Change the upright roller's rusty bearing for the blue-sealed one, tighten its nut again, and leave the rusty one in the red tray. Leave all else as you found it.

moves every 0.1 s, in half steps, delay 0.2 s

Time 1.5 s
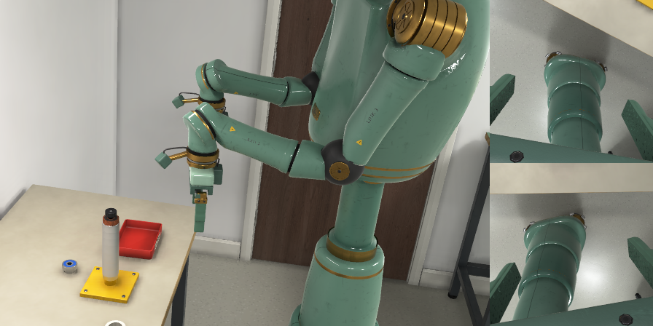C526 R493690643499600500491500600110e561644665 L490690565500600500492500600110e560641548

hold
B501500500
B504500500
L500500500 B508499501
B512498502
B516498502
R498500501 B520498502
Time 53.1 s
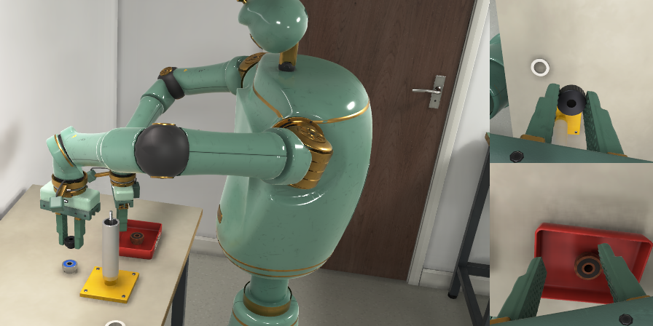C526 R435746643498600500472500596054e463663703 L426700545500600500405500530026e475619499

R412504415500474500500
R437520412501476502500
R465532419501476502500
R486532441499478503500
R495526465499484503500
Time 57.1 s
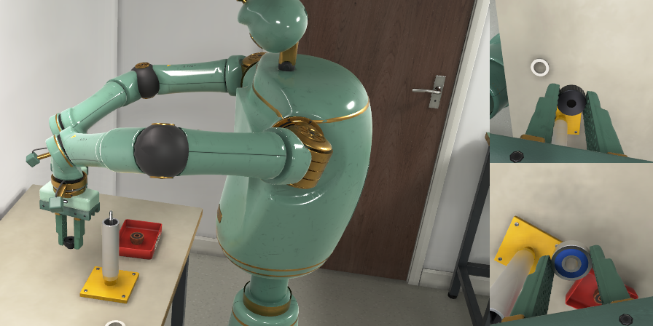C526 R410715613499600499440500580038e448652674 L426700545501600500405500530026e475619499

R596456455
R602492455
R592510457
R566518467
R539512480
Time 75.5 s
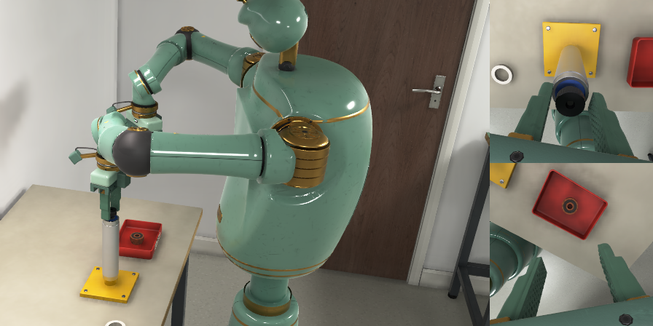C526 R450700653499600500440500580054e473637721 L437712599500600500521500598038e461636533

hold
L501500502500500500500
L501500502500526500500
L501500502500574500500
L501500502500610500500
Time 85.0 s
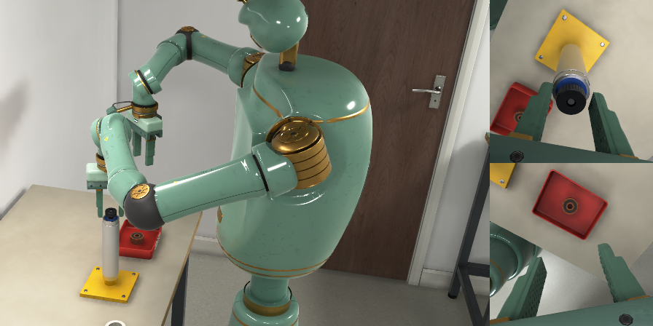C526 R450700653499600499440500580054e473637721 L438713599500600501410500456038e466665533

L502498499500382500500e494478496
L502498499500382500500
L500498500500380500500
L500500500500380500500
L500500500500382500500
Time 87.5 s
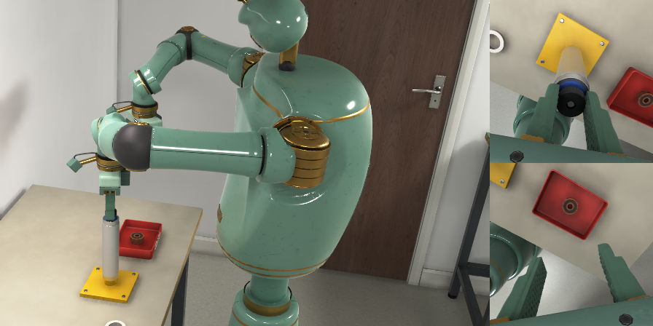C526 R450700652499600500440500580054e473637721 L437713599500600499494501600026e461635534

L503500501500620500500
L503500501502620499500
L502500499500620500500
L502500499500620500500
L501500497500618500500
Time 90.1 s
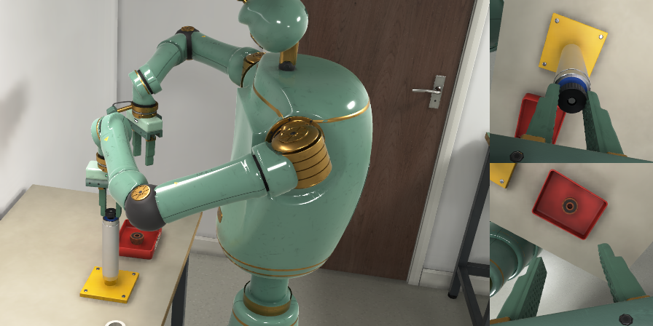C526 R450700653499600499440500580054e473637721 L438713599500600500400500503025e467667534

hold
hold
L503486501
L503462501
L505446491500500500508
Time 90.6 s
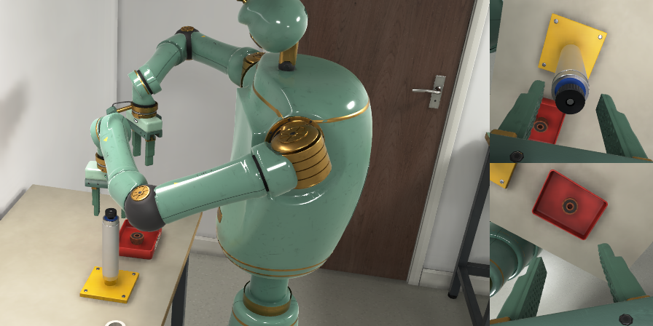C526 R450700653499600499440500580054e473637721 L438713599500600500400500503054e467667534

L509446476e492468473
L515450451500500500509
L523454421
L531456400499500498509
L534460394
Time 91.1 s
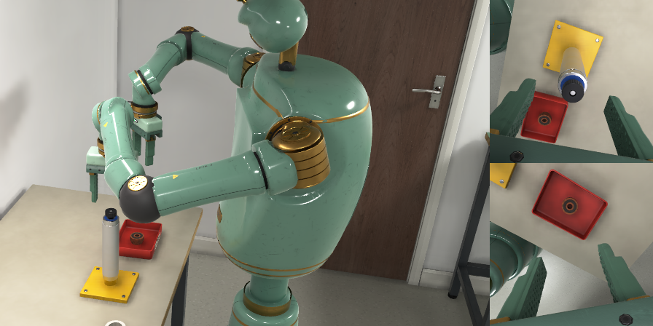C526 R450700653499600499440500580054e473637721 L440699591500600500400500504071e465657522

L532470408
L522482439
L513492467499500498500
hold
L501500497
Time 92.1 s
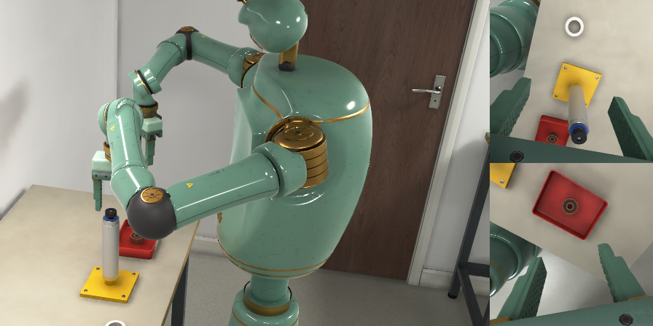C526 R450700652499600499440500580054e473637721 L448691568500600500400500504080e472652502

hold
hold
hold
hold
hold
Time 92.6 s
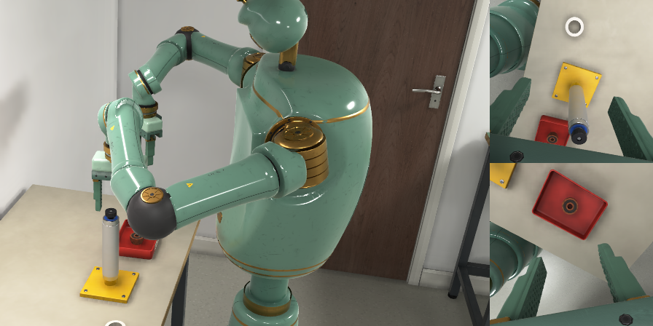C526 R450700652499600499440500580054e473637721 L448691568500600500400500503080e472652502

done
